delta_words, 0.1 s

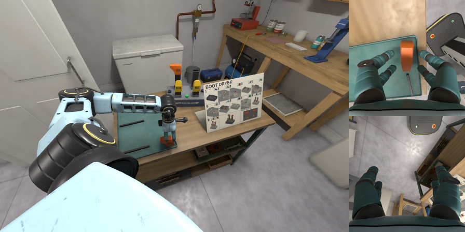R 414 290 -9, 0 100 0, -74 0 67, 112, tips 19 -66 131, 19 66 131, -19 66 131, -19 -66 131. L -28 578 380, 0 100 0, 13 0 -99, 49, tips 19 32 131, 19 -33 131, -19 -32 131, -19 32 131. Base. Head 42 48. Camera 673, 0 74 67, 100 0 0

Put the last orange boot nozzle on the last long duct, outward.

R right 0 L left 1 down 13 away 1 cw 1 open 1t500499500i500501500m500500500r500500500 B500500500
